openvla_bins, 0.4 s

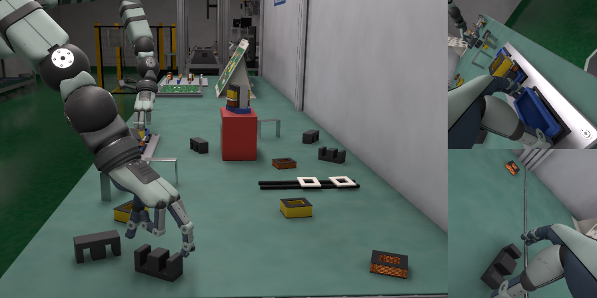R -92 127 645, -1 96 26, 88 13 -45, 81, tips 12 -9 104, 20 88 105, 5 88 105, -8 34 55. L -247 -56 1369, -3 96 27, -5 -27 96, 72, tips 13 5 105, 20 -80 106, 5 -80 105, -9 -36 47. Base. Camera 342, 1 -97 -26

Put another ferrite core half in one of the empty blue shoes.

128 128 128 128 128 128 255 128 128 128 128 128 128 128 128 128 128 128 128 128 133 130 128 128 129 183 128 128 128 128 128 128 128 128 128 128 128 128 128 128 128
